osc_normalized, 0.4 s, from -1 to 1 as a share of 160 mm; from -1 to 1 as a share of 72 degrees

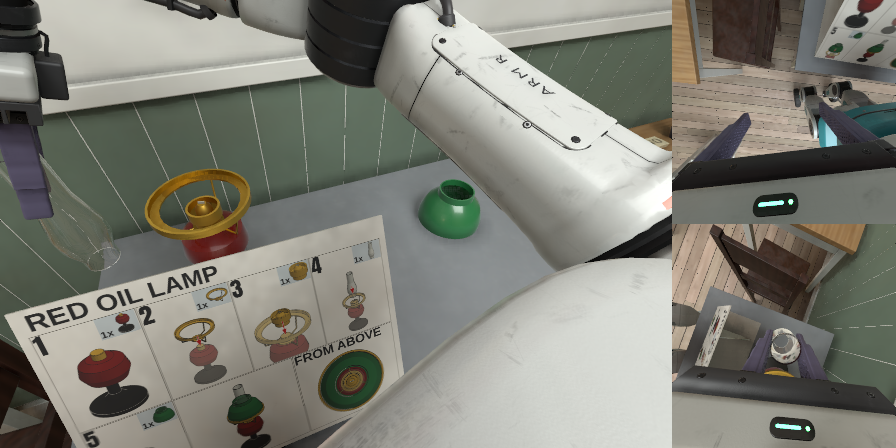R 573 61 1117, 8 33 -94, 100 -6 6, 41. L 211 307 1133, 0 0 -100, 0 -100 0, 128. Base. Head -37 45. Camera 135 -49 1352, 57 -42 -71, -60 -80 0

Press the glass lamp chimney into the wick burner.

[-0.058, -0.421, 0.455, 0.005, -0.050, 0.072, 0.51, 0.000, 0.000, 0.000, 0.000, 0.000, 0.000, -1.00, 0.000, 0.000, 0.000, 0.000, 0.000]
